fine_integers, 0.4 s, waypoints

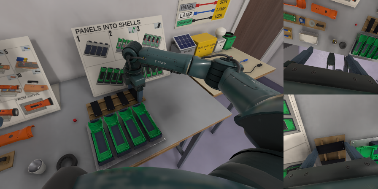R 522 -207 21, 0 0 -100, -100 -7 0, 85. L 367 216 244, 0 0 -100, 0 -100 0, 110. Base. Head -26 46. Camera 102 -36 476, 63 -31 -72, -44 -90 0
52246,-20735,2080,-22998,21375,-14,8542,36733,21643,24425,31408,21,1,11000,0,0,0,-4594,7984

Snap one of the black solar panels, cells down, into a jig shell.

51802,-20653,4377,-22897,21473,-25,7726,36735,21636,24423,31409,20,0,11000,-54,2,1,-4604,7978
